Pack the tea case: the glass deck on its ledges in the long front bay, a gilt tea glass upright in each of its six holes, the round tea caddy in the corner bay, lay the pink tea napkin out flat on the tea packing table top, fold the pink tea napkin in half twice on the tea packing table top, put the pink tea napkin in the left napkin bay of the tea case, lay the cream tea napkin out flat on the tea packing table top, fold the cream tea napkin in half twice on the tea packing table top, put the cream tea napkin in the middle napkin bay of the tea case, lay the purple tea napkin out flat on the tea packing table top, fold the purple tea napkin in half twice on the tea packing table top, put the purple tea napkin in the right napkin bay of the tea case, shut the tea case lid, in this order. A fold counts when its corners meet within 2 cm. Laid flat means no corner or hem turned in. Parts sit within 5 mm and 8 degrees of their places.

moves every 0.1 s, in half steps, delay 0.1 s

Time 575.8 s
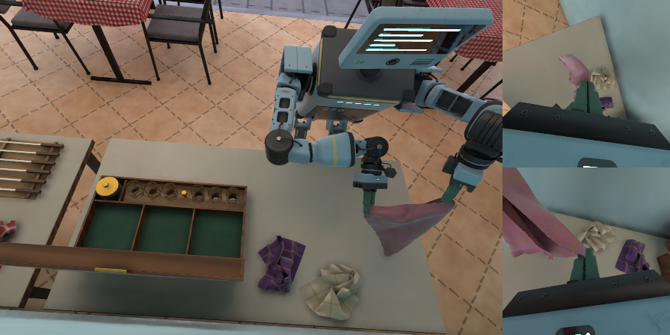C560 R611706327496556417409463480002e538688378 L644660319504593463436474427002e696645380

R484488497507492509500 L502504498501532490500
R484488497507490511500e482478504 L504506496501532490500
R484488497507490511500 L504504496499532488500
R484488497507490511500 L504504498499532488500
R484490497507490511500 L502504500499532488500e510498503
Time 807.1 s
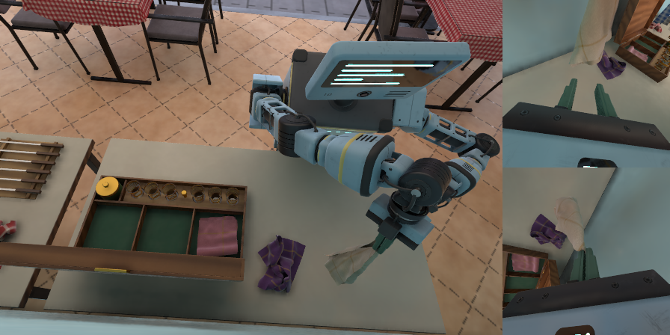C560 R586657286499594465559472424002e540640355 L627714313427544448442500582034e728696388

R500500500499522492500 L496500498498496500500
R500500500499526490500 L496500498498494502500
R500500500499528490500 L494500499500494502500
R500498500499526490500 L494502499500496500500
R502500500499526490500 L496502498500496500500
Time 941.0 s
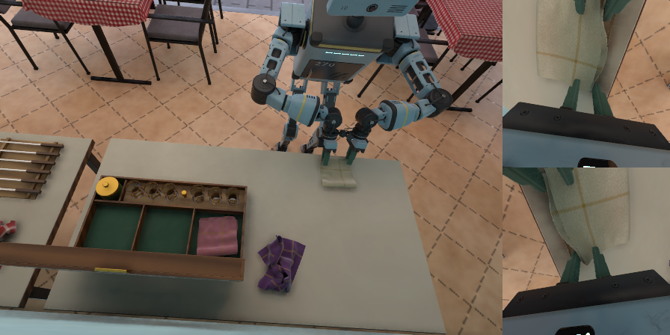C560 R601755405505589455494455411024e527697456 L629755407490590457505544590025e709699448

hold
hold
hold
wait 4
R500496500 L500496500
R502492500 L500492500
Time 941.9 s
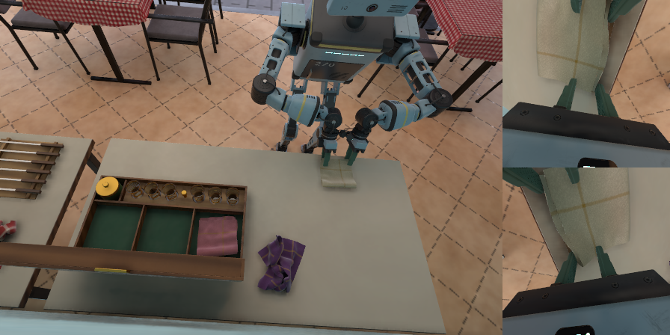C560 R601755405504589455494455411036e527697456 L629754406490590457505544590037e709698448

R502480500 L500480500
R500468500 L502468500
R498460502 L502460500
R500458502e498472498 L500456500e502472496
R500466500 L500464502
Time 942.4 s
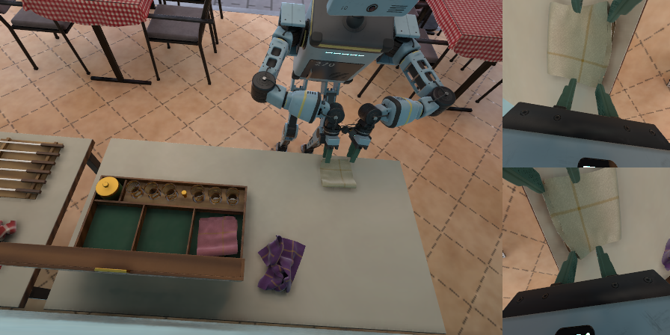C560 R601747405505589455494455411036e527694456 L629747406490590457505544590037e710695448

R500478498 L500476500
R500488498 L500488498
L500494498
hold
hold
hold
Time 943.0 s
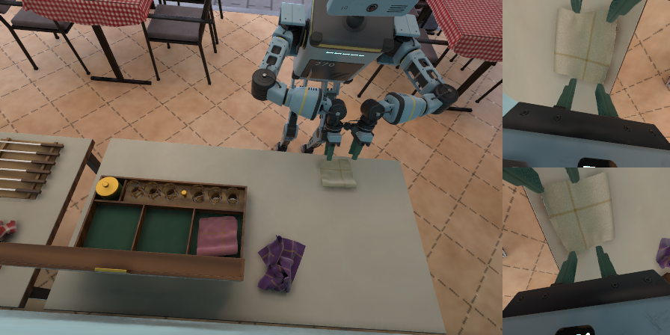C560 R601743405504589455494455411036e526691456 L629742406490590457505544590037e710692447

R500500498502500500503 L500502498502500500503
R499502494506500499513 L499504494506500499512
R499506490510500499500 L499506488510500499500
R499508486516500499513 L499508484514500499512
R498510482520500498500 L496510482518500498500
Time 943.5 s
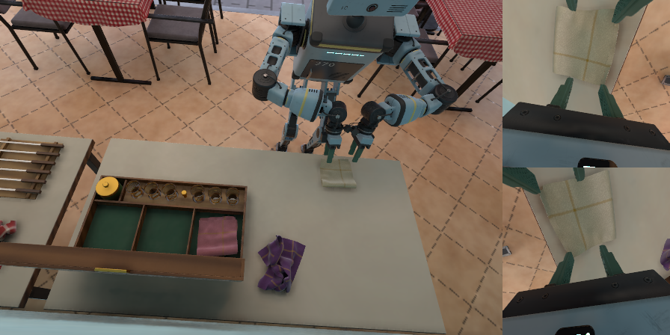C560 R601744403505592462494462408062e528691455 L629743404491593464505537593060e708692447

R500510480522500498513 L498510480522500500513
R498512480522500498500 L498512478522500500500
R498512480522500498513 L498512478522500498512
R498512480522500498500 L498512478520500498500
R498510480520500500512 L498510478520500498513
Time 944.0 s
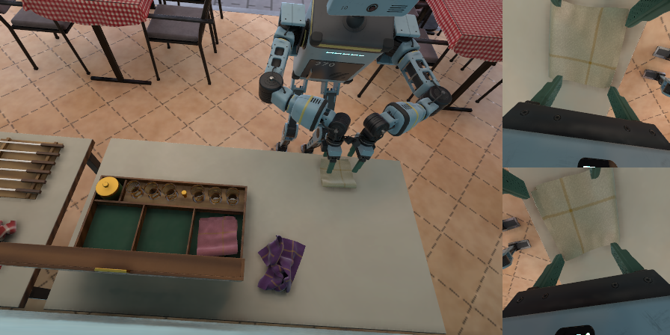C560 R600747397507598482494483402088e536692453 L628746398492598483505517598085e701693445

R498512480520500500500 L498512478522500498500
R500512480520500498504 L500512480520500498506
R499516486516500499500 L498516482516500499500
R497518490510500499500 L499518488512500499500
R497520494 L499520494
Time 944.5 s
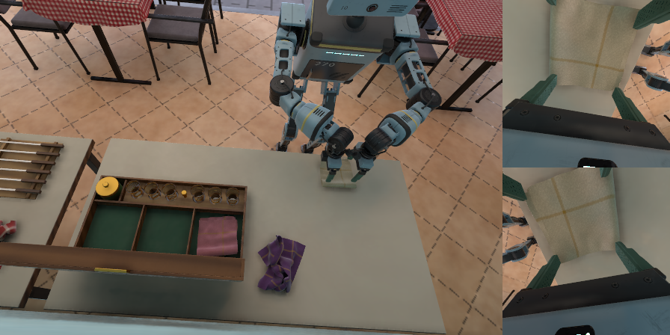C560 R600750393507600498494498400104e545693451 L628750393493600500506501600104e692694443

R500520498 L500520496
R500520500 L500522498
R498518500 L502520500
R500512500 L502514500
R500508500 L502508500
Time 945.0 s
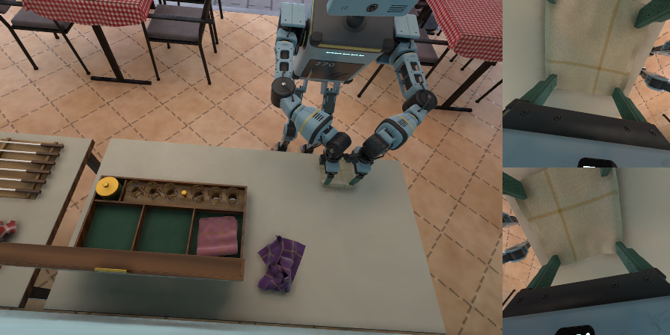C560 R600756393507600499494499400104e547696451 L628755393493600501506499600104e690697443

L500504500
hold
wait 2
R500506500 L500504500
R500512500 L500510500
R500514500 L500514500
